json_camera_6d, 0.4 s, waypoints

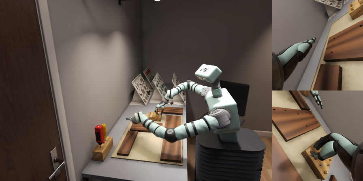R 212 210 1767, 4 95 31, -100 5 -3, 16, tips 13 25 104, 20 54 106, 5 54 105. L -30 294 1587, -11 85 52, 48 50 -72, 25, tips 47 -87 63, 22 -120 81, 3 -129 86. Base. Camera 821, -4 -95 -31
{"right": {"position": [0.212, 0.210, 1.767], "rotation": [0.046, 0.304, -0.952, -0.998, 0.051, -0.032], "gripper": 0.016, "thumb": [0.013, 0.025, 0.104], "index": [0.020, 0.054, 0.106], "middle": [0.005, 0.054, 0.105]}, "left": {"position": [-0.030, 0.294, 1.587], "rotation": [0.868, -0.178, 0.463, 0.485, 0.503, -0.715], "gripper": 0.025, "thumb": [0.047, -0.087, 0.063], "index": [0.022, -0.120, 0.081], "middle": [0.003, -0.129, 0.086]}, "base": [0.000, 0.000, 0.000]}

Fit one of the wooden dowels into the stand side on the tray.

{"right": {"position": [0.212, 0.228, 1.772], "rotation": [0.045, 0.304, -0.952, -0.998, 0.051, -0.031], "gripper": 0.017, "thumb": [0.013, 0.024, 0.104], "index": [0.020, 0.054, 0.106], "middle": [0.005, 0.054, 0.105]}, "left": {"position": [-0.030, 0.293, 1.587], "rotation": [0.868, -0.177, 0.463, 0.484, 0.504, -0.715], "gripper": 0.025, "thumb": [0.047, -0.087, 0.063], "index": [0.022, -0.120, 0.081], "middle": [0.003, -0.129, 0.086]}, "base": [0.000, 0.000, 0.000]}
